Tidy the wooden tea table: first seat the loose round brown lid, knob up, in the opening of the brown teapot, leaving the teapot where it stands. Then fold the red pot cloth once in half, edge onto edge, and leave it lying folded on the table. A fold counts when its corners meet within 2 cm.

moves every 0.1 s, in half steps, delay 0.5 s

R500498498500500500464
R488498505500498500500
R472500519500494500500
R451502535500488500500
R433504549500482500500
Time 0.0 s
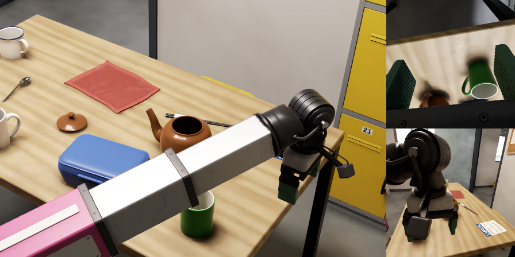C538 R564732499500600499444500417094e541690490

R421506558500480500500
R416506563502480500500
R416506563502478500500
R414506563500478502500
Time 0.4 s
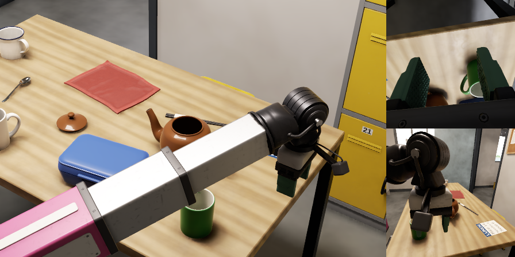C538 R558733503500600499448499415058e536690493

R416506563500480502500
R416506563502480500500
R416506563502478500500
R414508563500478502500
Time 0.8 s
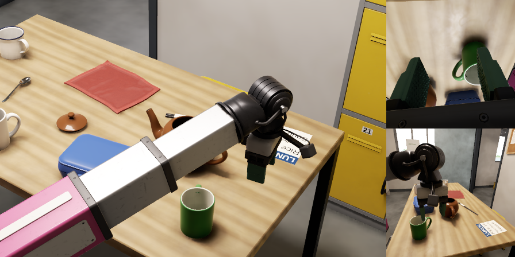C538 R541735516501600499461500408058e520692504

R416508565500480502500
R416506565502480500500
R416506563502478500500
R414506563500478502500
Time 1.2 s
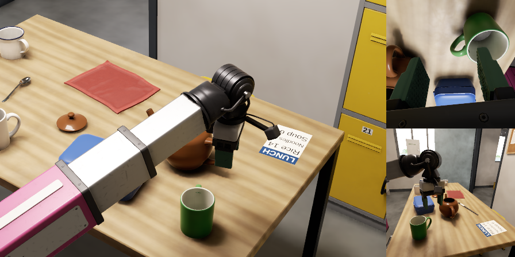C538 R523737530501600500476500403058e504694516

R416506563500478502500
R416506563502480500500
R416506563502480500500
R416506563500478502500
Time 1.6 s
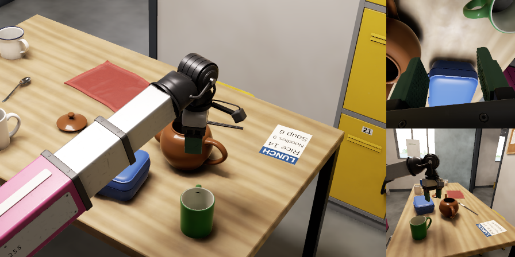C538 R506739545501600500492500400058e488696528

R416506563500478502500
R416506563502480502500
R416506565502480500500
R416506565500478500500
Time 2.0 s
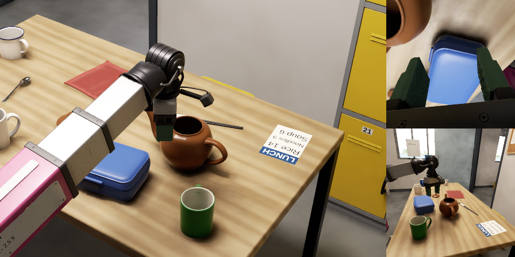C538 R488741559501600500507500400058e472698540

R416506563500478502500
R416506563500480502500
R416506563502480502500
R416508563502478500500
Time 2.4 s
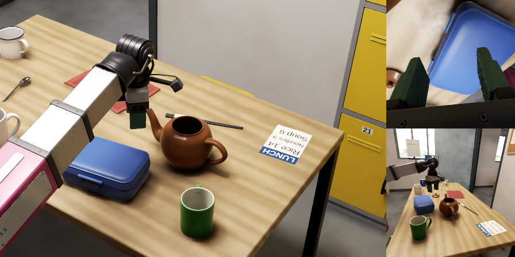C538 R470743573501600500522500403058e457699552

R418514561502478500500
R420522560500478502500
R421532558500482502500
R425540558
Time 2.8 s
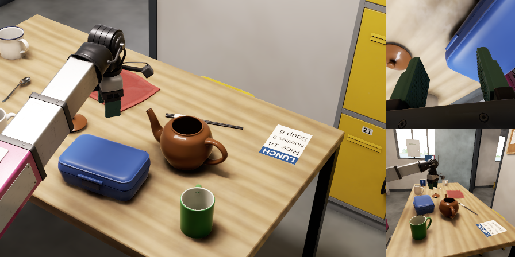C538 R452745587500600500537499407058e442701565

R431548551502496500500
R436554547
R449546537500500502500
R466536526
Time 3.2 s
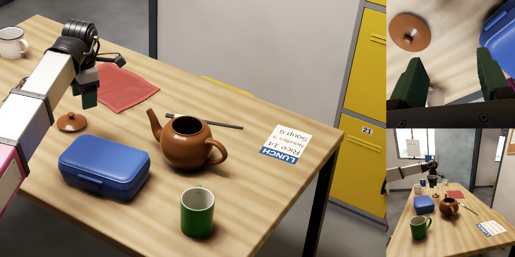C538 R437749599500600500550500413058e430704574

R481518512
R492506503
hold
hold
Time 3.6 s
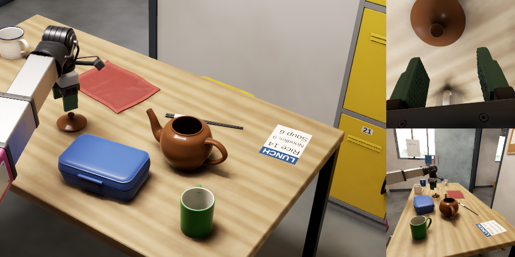C538 R422761611500600500553500415058e415715587

hold
hold
hold
R502492496
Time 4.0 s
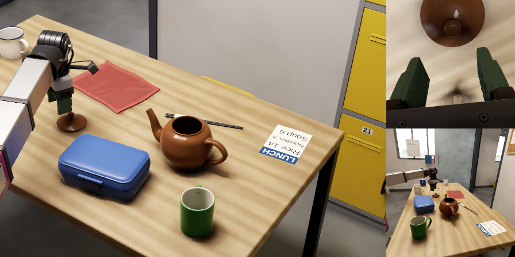C538 R419765613500600500553500415058e413718588

hold
R502494496
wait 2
R512506503
R523516506
R529524509
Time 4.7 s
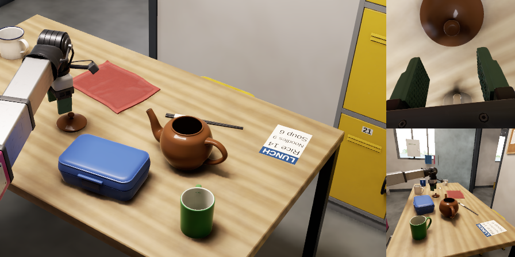C538 R419764612500600500553500415058e414718588

R527526507502498498500
R519528506
R510528501
R504526500
R502520498
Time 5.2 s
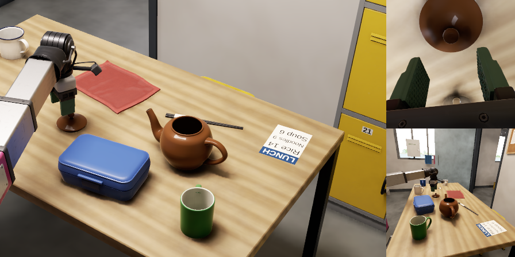C538 R422767613499600500552500415058e417721589

R500510498
hold
hold
R502496498500500500460
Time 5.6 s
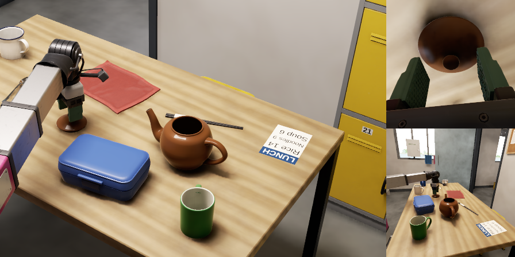C538 R426773615500600500553500415058e419725590

R502496498500500500460
R500496498500500500460
R500496498500500500471
hold
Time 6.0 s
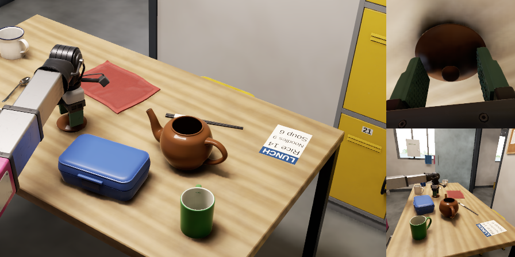C538 R426776615501600500553500415058e419728590

hold
R500496498500500500492
hold
hold
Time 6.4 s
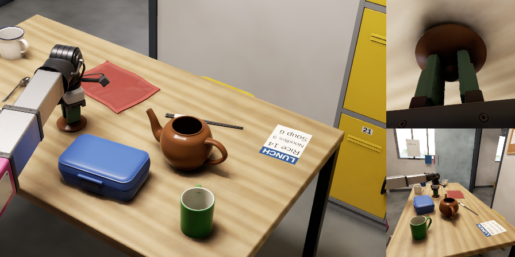C538 R426776615501600500553500415019e419728590

hold
R506476495
R513452493500498500500
R523424488500494502500
R531406485500492502500
R542402480500492500500
R554408474500490498500
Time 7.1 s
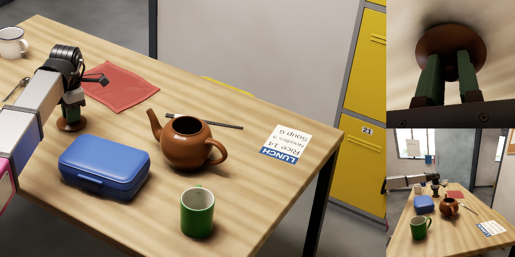C538 R426775615501600500553500415019e419727590

R571422467500490500500
R583438461500492500500
R592456458500492500500
R594466456500492500500
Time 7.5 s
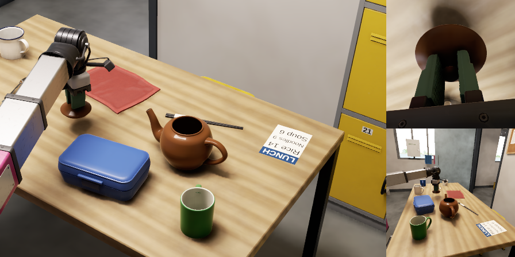C538 R432757612500600500557500418019e425712588

R598474456500492500500
R598478456500492498500
R594480456500492498500
R586480459500492500500
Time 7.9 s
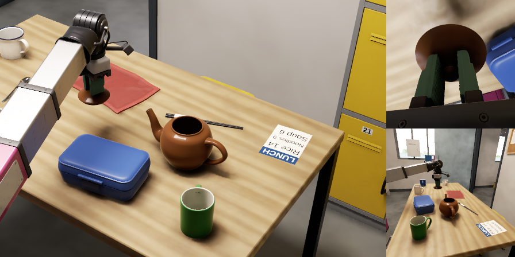C538 R449744604500600500563500422019e440700581

R569482467
R548486477500496500500
R523492488
R508496495
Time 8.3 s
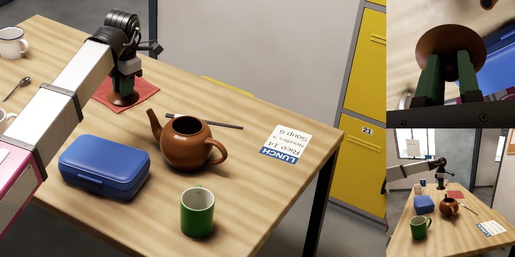C538 R467741596500600500567500425019e454697576

hold
hold
hold
hold
